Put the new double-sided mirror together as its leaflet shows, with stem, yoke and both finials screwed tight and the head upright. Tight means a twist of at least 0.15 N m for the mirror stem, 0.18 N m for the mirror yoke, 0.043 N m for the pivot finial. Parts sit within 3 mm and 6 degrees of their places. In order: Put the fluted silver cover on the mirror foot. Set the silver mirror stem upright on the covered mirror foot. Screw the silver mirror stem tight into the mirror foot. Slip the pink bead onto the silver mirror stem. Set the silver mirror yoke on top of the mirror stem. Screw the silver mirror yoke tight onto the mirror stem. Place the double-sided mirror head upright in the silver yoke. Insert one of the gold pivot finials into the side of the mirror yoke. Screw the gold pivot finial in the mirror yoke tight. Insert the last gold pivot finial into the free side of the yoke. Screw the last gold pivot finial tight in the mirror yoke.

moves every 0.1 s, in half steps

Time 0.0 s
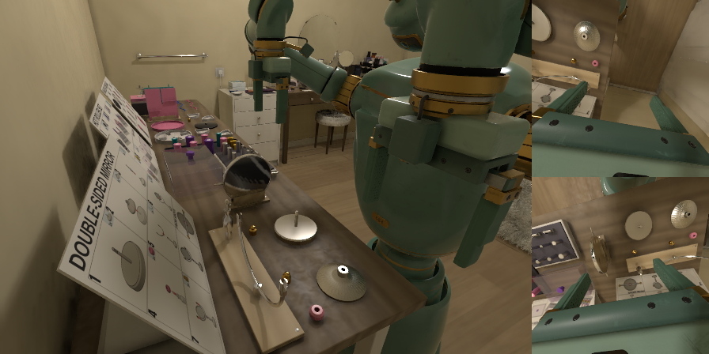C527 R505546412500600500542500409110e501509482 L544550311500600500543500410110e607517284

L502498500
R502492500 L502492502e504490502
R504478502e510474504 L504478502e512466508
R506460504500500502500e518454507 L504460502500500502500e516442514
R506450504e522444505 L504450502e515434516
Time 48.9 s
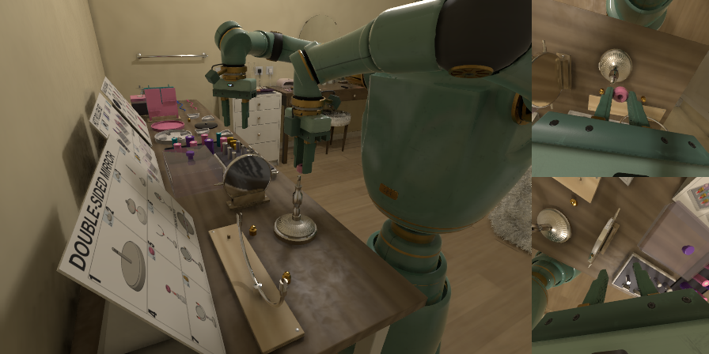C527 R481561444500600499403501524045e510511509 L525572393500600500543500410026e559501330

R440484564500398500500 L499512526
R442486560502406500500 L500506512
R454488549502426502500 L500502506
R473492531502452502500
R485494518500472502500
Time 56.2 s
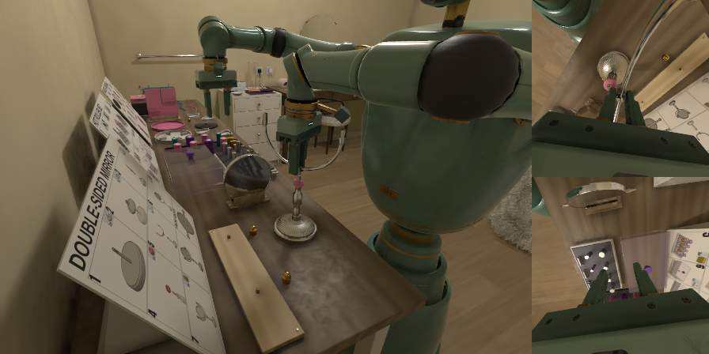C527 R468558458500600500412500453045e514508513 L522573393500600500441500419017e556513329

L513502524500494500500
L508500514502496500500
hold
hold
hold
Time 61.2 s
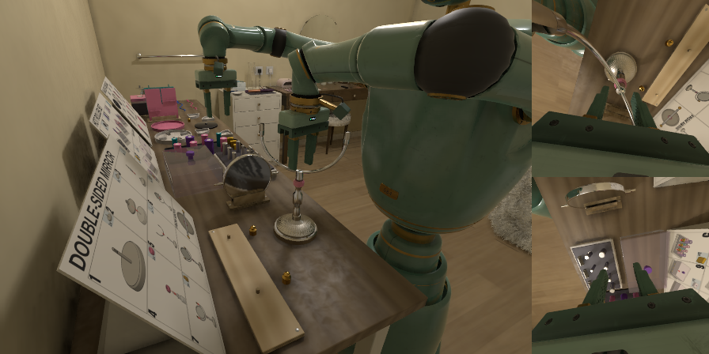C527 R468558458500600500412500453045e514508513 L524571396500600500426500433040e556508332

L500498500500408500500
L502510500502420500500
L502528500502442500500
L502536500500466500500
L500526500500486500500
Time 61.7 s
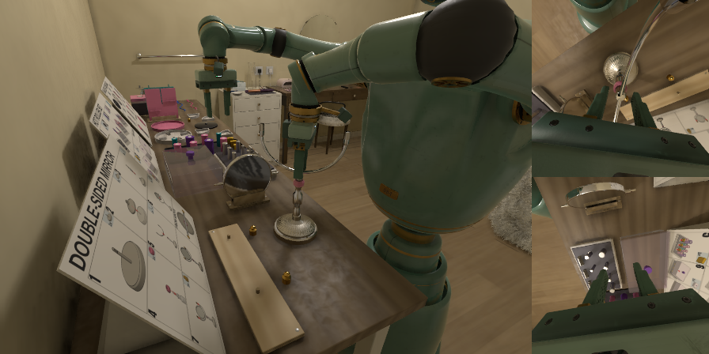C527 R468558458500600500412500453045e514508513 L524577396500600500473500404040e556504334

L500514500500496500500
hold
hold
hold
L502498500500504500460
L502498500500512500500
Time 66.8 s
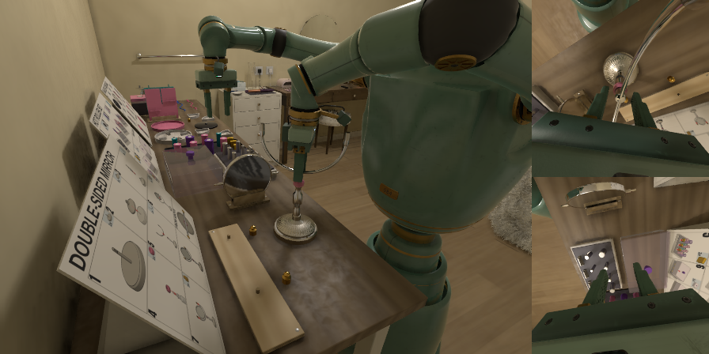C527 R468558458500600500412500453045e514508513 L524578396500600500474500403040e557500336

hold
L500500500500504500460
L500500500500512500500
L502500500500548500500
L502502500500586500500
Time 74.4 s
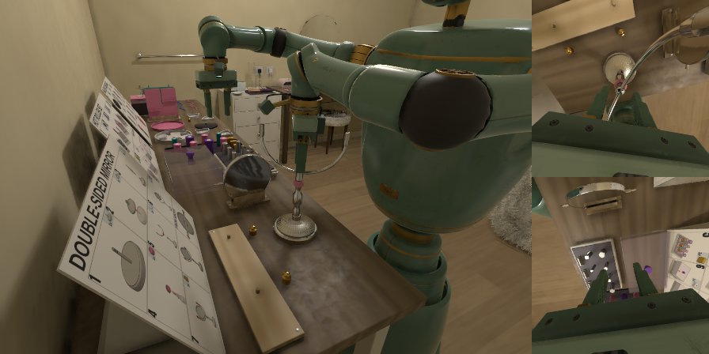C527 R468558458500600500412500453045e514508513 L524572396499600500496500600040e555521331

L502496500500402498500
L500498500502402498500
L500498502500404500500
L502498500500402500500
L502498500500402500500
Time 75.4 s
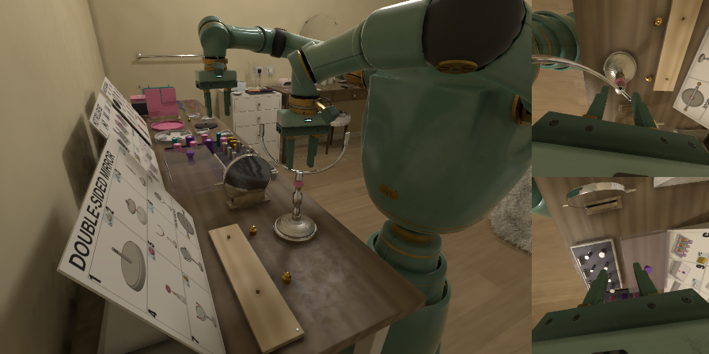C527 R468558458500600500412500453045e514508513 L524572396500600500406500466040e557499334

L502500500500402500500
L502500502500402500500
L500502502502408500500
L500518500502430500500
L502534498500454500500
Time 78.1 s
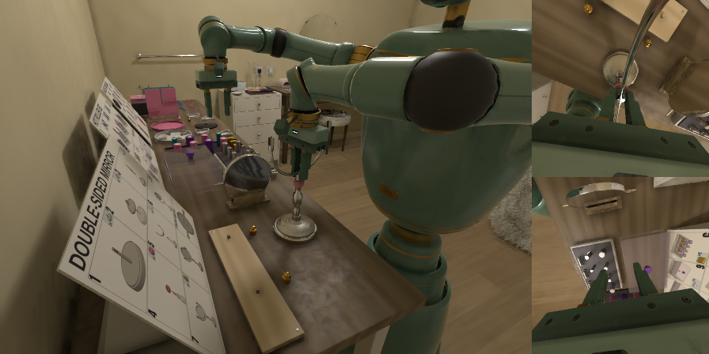C527 R468558458500600500412500453045e514508513 L524579397500600500445500584017e555517331

L498502500500608502500
L498502500500608502500
L500502502500606500500
L500502502500600500523
L500502502502562500500
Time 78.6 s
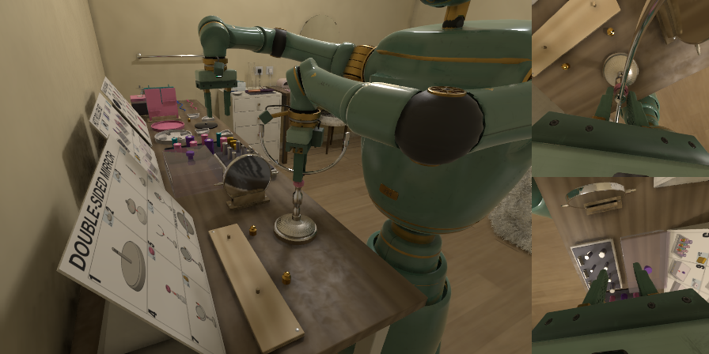C527 R468558458500600500412500453045e514508513 L524579397500600500537500593039e555528331

L500502502502520500500
hold
L502494500500496500500
L502474500500484500500
L500456500500466500500
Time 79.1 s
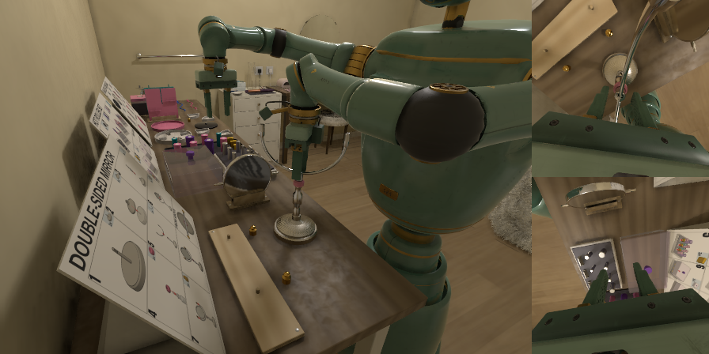C527 R468558458500600500412500453045e514508513 L524575397500600500532500595040e555527331

L500464500500438500500
L502480500500414500500
L502492500500406500500
L502496500500402500500
L502498500500402500500
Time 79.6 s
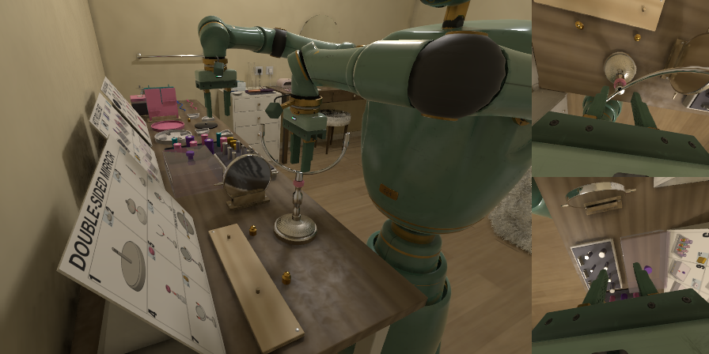C527 R468558458500600500412500453045e514508513 L524572397499600500452500587040e556513331

L500498500500402500500
L500498500500402500500
L502498500502402500500
L502498500502402500500
L502500500500404498500
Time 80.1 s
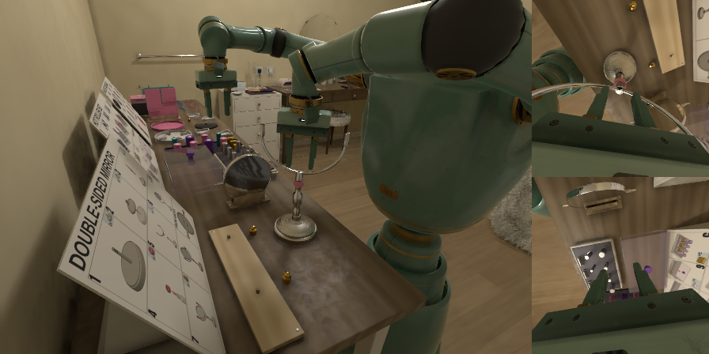C527 R468558458500600500412500453045e514508513 L524572397499600500401499512040e557502333

L502500500500404498500
L500498500500404500500
L500498500500402500500
L502498500502402500500
L502498500502404500500
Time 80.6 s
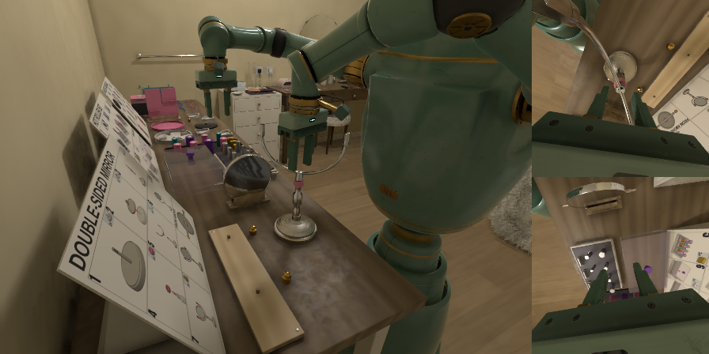C527 R468558458500600500412500453045e514508513 L524572396500600500432500427040e559491338

L500502500500408500500
L500518500500430500500
L502534502500454500500
L502532500500478500500
L502520500
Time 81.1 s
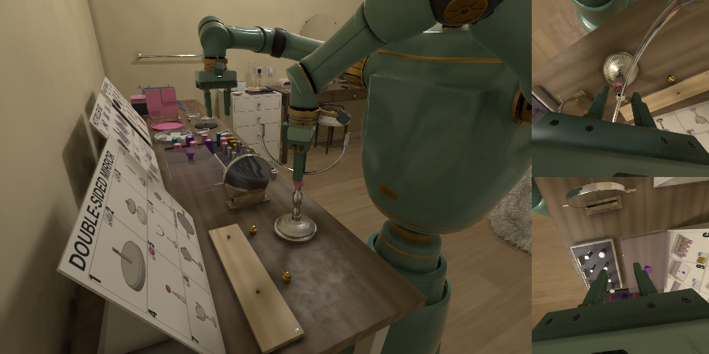C527 R468558458500600500412500453045e514508513 L524577396500600500473500404040e559488344

L502508500500498500500
hold
L500500500
hold
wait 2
L502498500500504500460
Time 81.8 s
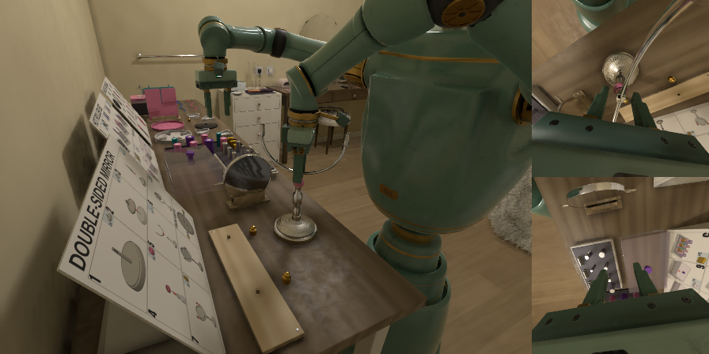C527 R468558458500600500412500453045e514508513 L524579396500600500474500403040e559489344

L502498500500512500500
L502500500500548500500e496514488
L502500500500586500500
L502502502500604500500
L502502502500608500500
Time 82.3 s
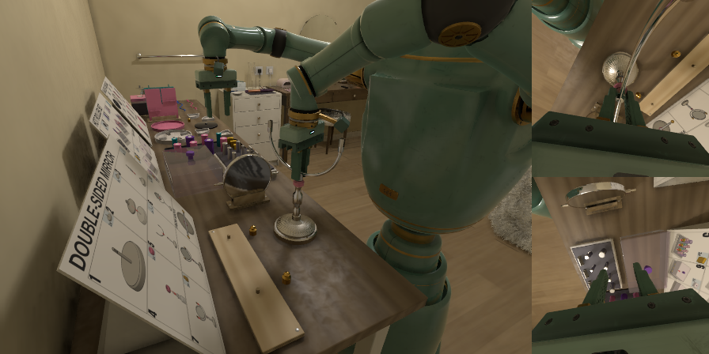C527 R468558458500600500412500453045e514508513 L524579396500600500426500432017e558495339

L502502502500606500500
L502502500500606500500e495538480
L502502500500608500500
L502502500500606500500
L500502500500604500500
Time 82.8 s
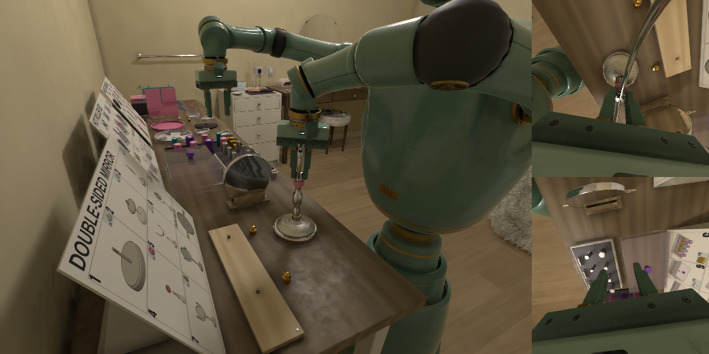C527 R468558458500600500412500453045e514508513 L524579397500600500404500528017e556506334

L500502500500606500500
L500502500500606502500
L500502500500606502500
L500502500500608500500
L500502500500608500500
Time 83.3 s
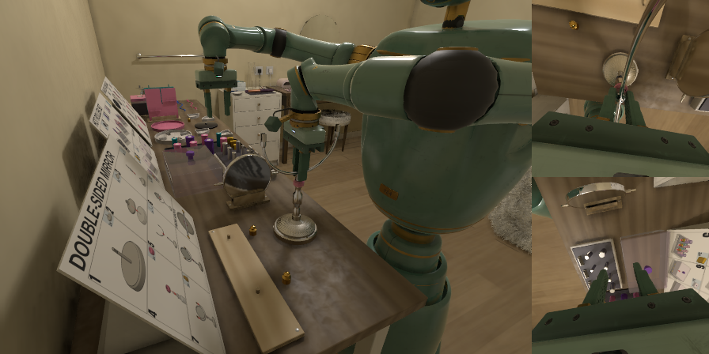C527 R468558458500600500412500453045e514508513 L524579397500600500474500596017e555518331

L500502500500606500500
L500502500500598500523
L502502500500560500500
L502502500502520500500
hold
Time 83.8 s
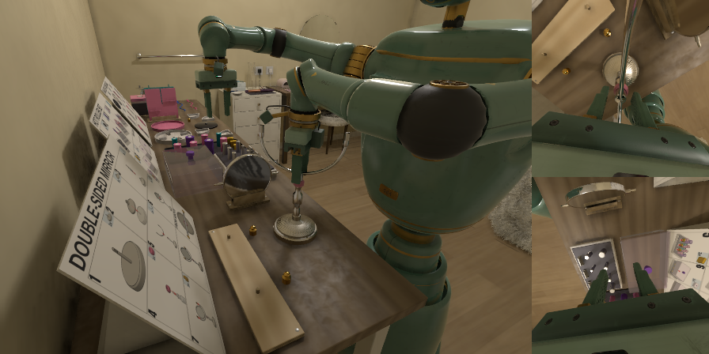C527 R468558458500600500412500453045e514508513 L524579396500600500541500591040e555526331

L502494500500496500500
L502474502500484500500
L500458502500466500500
L500464500500438500500
L502480500500414500500
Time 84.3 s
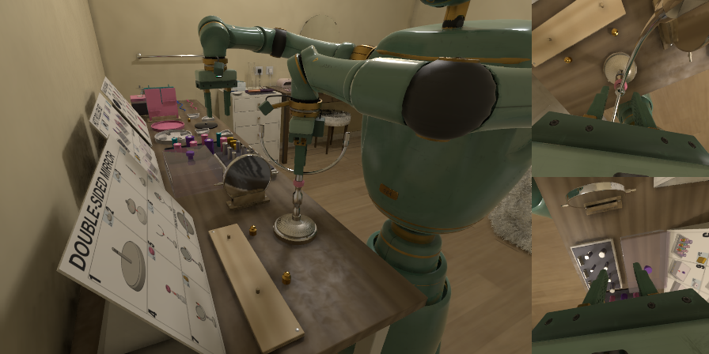C527 R468558458500600500412500453045e514508513 L524573396500600500522500597040e555518331

L502490500500404500500
L500496500500402500500
L500498500500402500500
L502498500500404500500
L502498500500402500500
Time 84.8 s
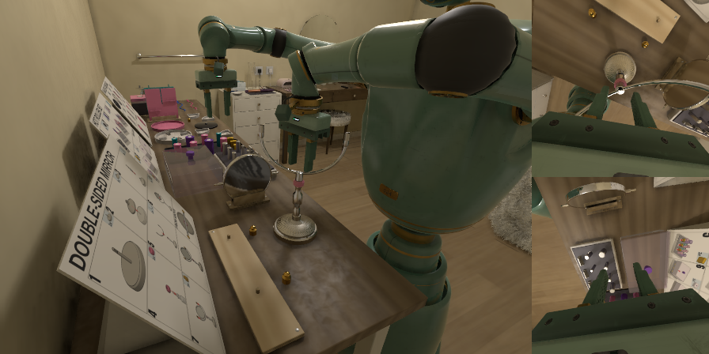C527 R468558458500600500412500453045e514508513 L524572397499600500429500571040e556506332

L500498500502402500500
L500498500502402500500
L502498500500404498500
L502498500500404498500e509454522
L502498500500404500500
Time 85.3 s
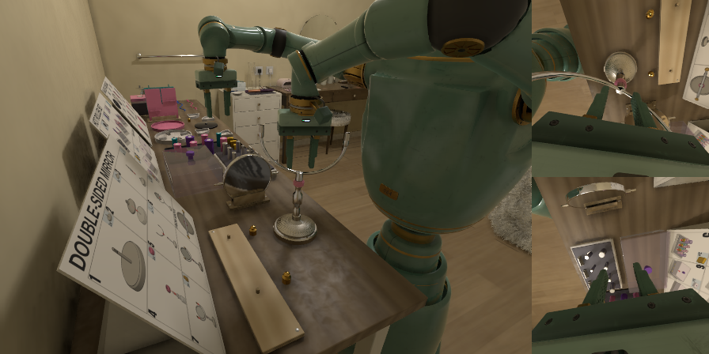C527 R468558458500600500412500453045e514508513 L524572396500600500401500484040e558494337

L500498500500402500500
L500500500500404500500
L500500500502404500500
L502502500502408500500
L502518500500428500500
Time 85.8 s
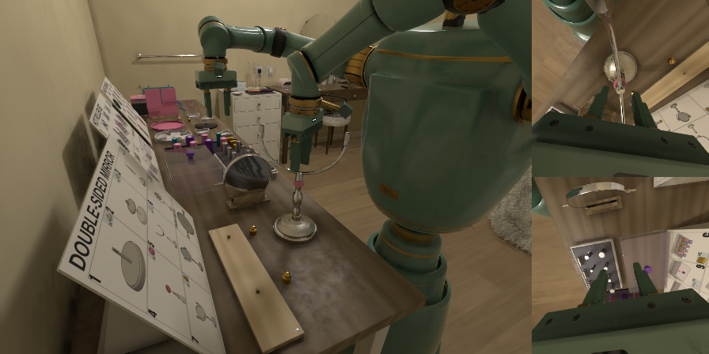C527 R468558458500600500412500453045e514508513 L524572396500600501453500412040e561485343

L502534500500454500500e492510514
L500532500500478500500e488522502
L500520500500492500500
L502508500
hold
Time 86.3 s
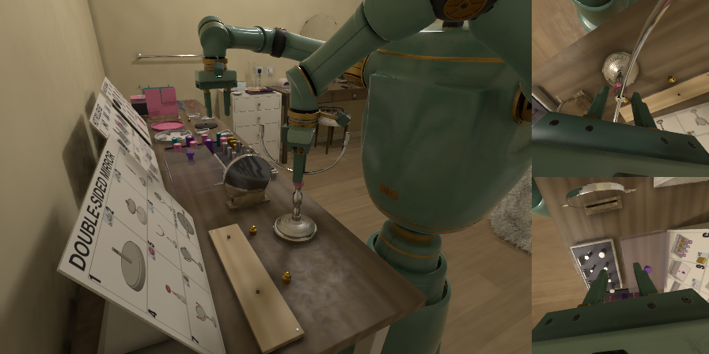C527 R468558458500600500412500453045e514508513 L524579396500600500474500403040e560487345

hold
hold
L500500500500502500460
L500500500500512500500
L502500500500548500500
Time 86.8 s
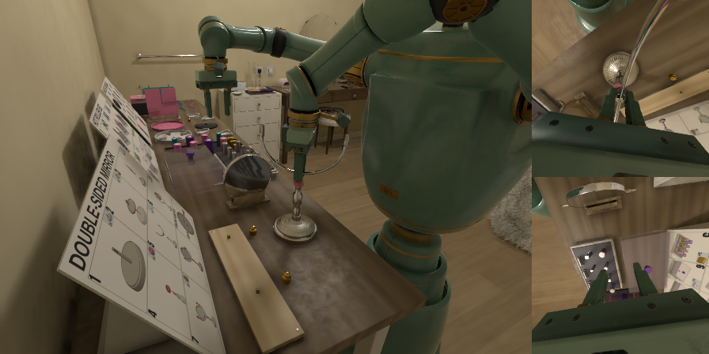C527 R468558458500600500412500453045e514508513 L524579396500600500465500406017e559488344

L502500500500586500500
L502502500500604500500
L500502500500606500500
L500502500500606500500e493540478
L500502500500606500500
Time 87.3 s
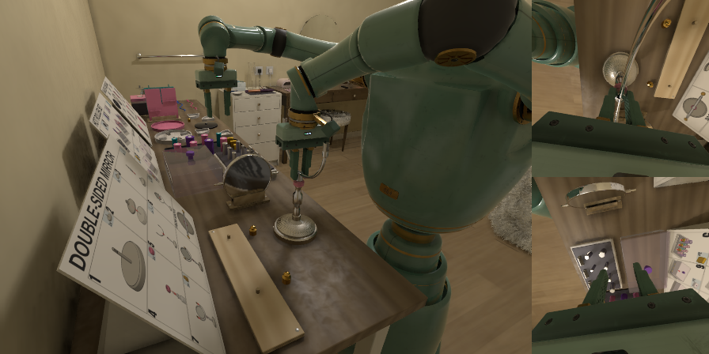C527 R468558458500600500412500453045e514508513 L524579397500600500403500477017e557499337

L500502500500606500500
L500502498500606502500
L500502498500606502500
L498502500500606500500
L498502500500606500500
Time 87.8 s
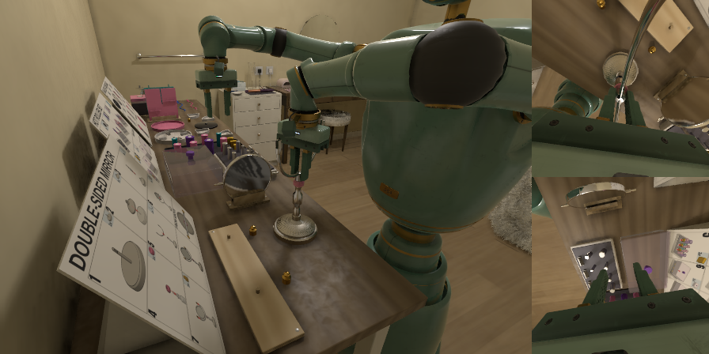C527 R468558458500600500412500453045e514508513 L524579397500600500430500572017e556511333

L500502500500606502500
L500502500500604502500
L500502500500606500500
L500502502500606500500
L500502502500598500523
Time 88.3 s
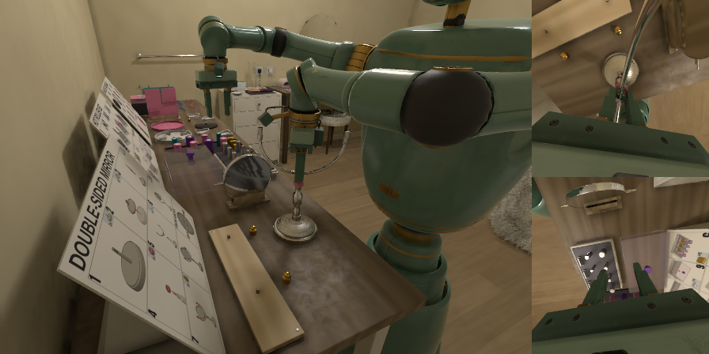C527 R468558458500600500412500453045e514508513 L524579396500600500523501597018e555522331

L500502502502560500500
L500502500502520500500
hold
L502494500500498500500
L502476502500484500500
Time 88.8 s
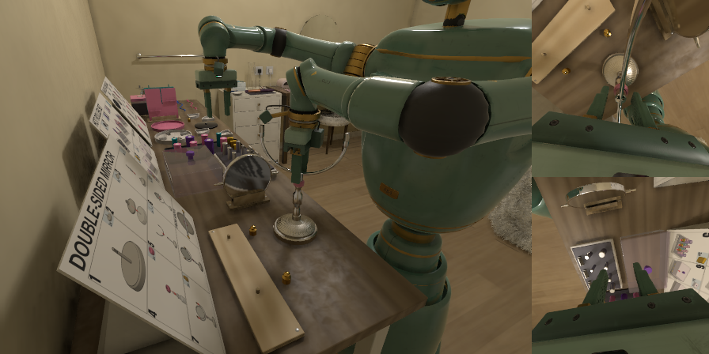C527 R468558458500600500412500453045e514508513 L524578396500600500538500592041e555525331

L502458502500466500500
L502464500500438500500
L502480500500414500500
L502490500500404500500
L502496500500402500500
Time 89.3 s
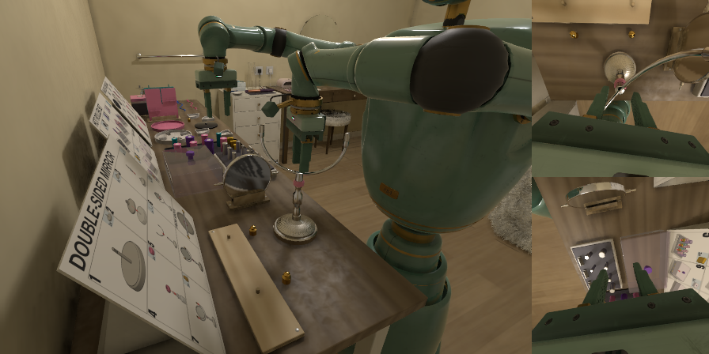C527 R468558458500600500412500453045e514508513 L524572397499600500468500595041e556512331

L500500500500404500500
L500500500500404500500
L502498500500402500500
L502498500502402500500
L500498500502404500500e508454514
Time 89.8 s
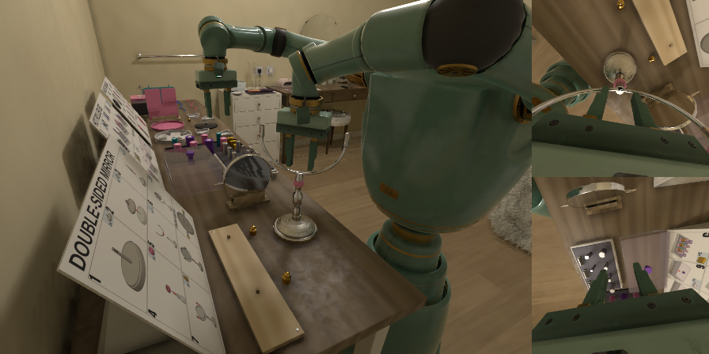C527 R468558458500600500412500453045e514508513 L524572397499600500405499530041e557501334

L502498500500404498500
L502498500500402498500
L500498500500402500500
L500498500500402500500
L502498500500402500500e513458526
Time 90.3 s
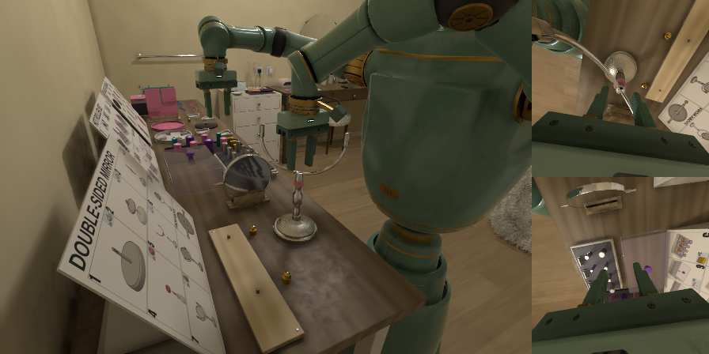C527 R468558458500600500412500453045e514508513 L524572396500600500419500441041e560490340

L502498500502402500500
L500502500502408500500e507478518
L500520498500430500500e498500510
L502536498500454500500e490518502
L502532500500476500500e488524498
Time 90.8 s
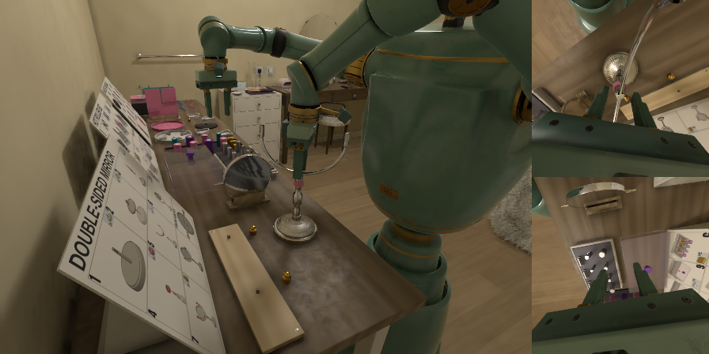C527 R468558458500600500412500453045e514508513 L524577396500600500472500404041e560486344

L500520502e490520498
L502508502500498500500e496510496
L502502500
hold
hold
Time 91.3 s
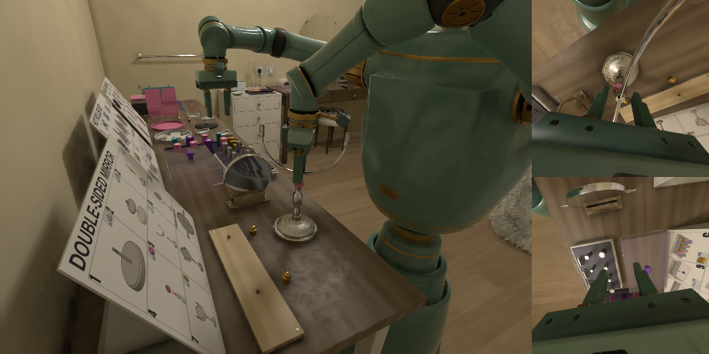C527 R468558458500600500412500453045e514508513 L524579396500600500474500403041e559489344

L500498500500504500460
L500498500500512500500
L502500500500548500500
L502502500500586500500
L502502500500602500500
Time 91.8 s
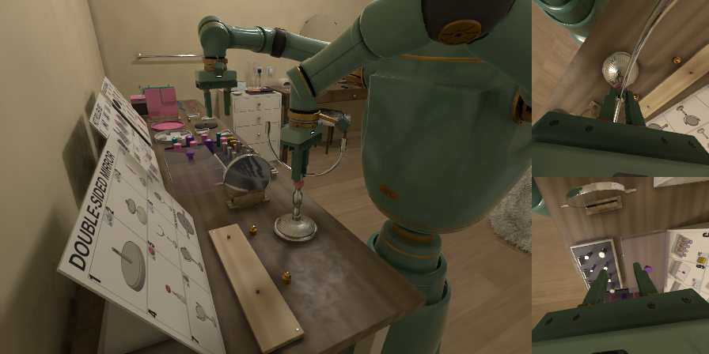C527 R468558458500600500412500453045e514508513 L524579396500600500434500425017e558493340

L500504500500604500500
L500506498500604500500e493542478
L500506498500604500500
L500506498500604502500
L500506498500604502500
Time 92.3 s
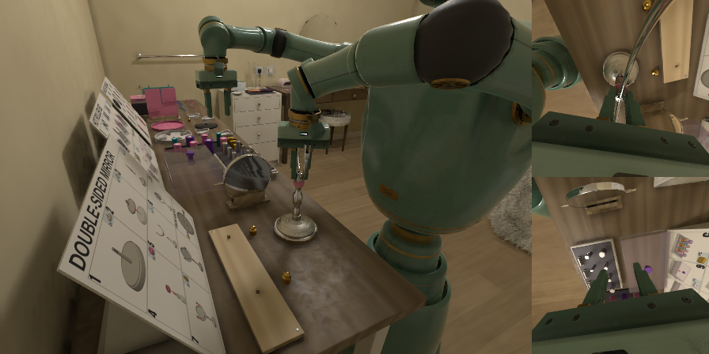C527 R468558458500600500412500453045e514508513 L524579397500600500401500515017e556505334

L500506498500604500500
L500506498498604500500
L500506500500604502500
L500506500500604502500
L500506500500604500500
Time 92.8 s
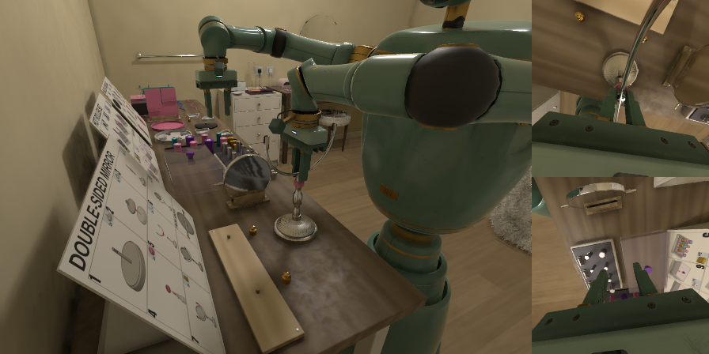C527 R468558458500600500412500453045e514508513 L524579397500600500460500592017e555516331

L500506500500604500500
L500506500500604500500
L500506500500606500500
L500506500500604500500
L500506500500602500500
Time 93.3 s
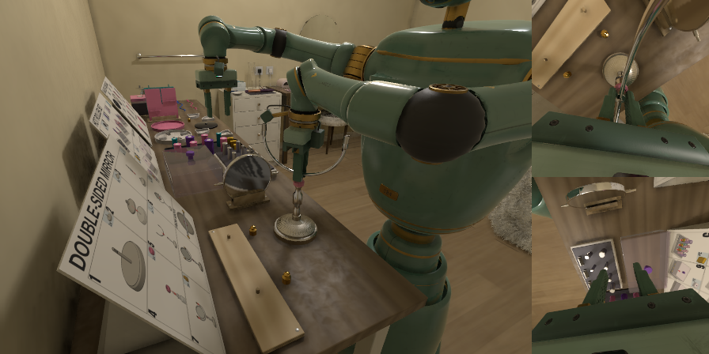C527 R468558458500600500412500453045e514508513 L524579396500600500555500584017e555527331

L500506500500604500500
L500506500500602500500
L500506500500584500500
L500504500500564500500
L500504500500554500500
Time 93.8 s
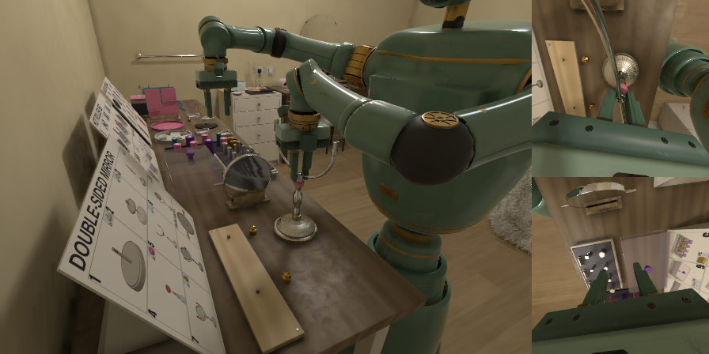C527 R468558458500600500412500453045e514508513 L524579396500600500598500520018e556535332

L500504500500552500500
L500504500500552500500
L500504500500550500500
L500504500500532500500
hold
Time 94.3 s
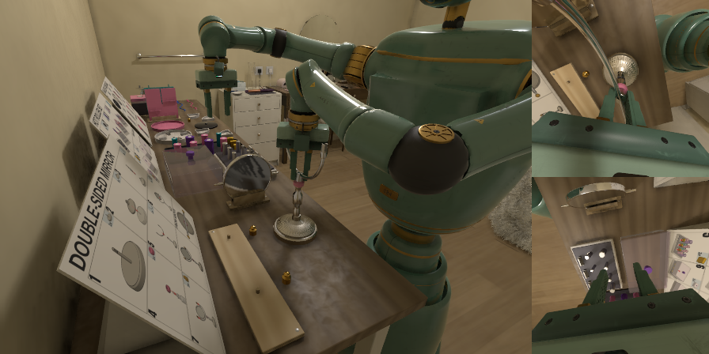C527 R468558458500600500412500453045e514508513 L524579396500600500599500484018e556539333

L500504500500506502500
hold
hold
L500504500500502500523
hold
hold
